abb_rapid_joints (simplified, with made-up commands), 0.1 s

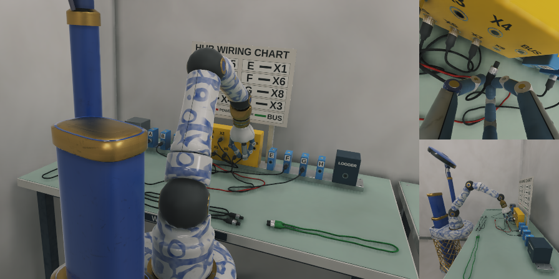R joints -28 32 -16 89 10 39 92, 635 151 87, 36 5 -93, 11 -99 -1, 7, tips 0 -15 147, 7 9 144, -6 6 143. Torso joints 471. Base. Camera -491 -396 545, 81 50 -31, 54 -84 6
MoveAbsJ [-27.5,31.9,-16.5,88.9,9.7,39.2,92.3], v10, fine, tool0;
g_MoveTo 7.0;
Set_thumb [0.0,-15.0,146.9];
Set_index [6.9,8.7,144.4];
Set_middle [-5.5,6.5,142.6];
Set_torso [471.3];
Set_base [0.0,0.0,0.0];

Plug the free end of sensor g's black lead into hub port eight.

MoveAbsJ [-26.0,34.2,-14.6,90.0,11.0,35.1,89.4], v200, fine, tool0;
g_MoveTo 0.0;
Set_thumb [0.0,2.8,137.9];
Set_index [-6.9,-4.3,133.6];
Set_middle [4.9,-3.2,134.8];
